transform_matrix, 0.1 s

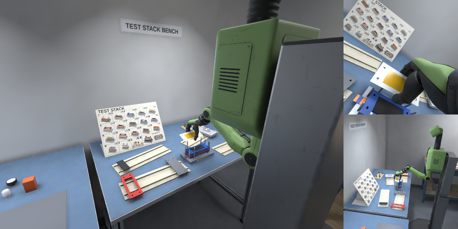R 471 -151 130, 13 0 -99, 99 1 13, 44, tips 15 15 125, 24 76 126, 7 72 125, -10 41 65. Base. Camera -206 390 559, 82 -48 -32, -50 -86 1
matrix: -0.007 0.992 0.130 0.471 1.000 0.007 0.003 -0.151 0.002 0.130 -0.992 0.130; gripper: 0.044; thumb: 0.015 0.015 0.125; index: 0.024 0.076 0.126; middle: 0.007 0.072 0.125; ring: -0.010 0.041 0.065
base: 0.000 0.000 0.000

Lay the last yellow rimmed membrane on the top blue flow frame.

matrix: -0.008 0.992 0.130 0.471 1.000 0.008 0.004 -0.151 0.003 0.130 -0.992 0.130; gripper: 0.041; thumb: 0.015 0.017 0.125; index: 0.023 0.074 0.126; middle: 0.006 0.071 0.125; ring: -0.010 0.041 0.064
base: 0.001 0.000 -0.037
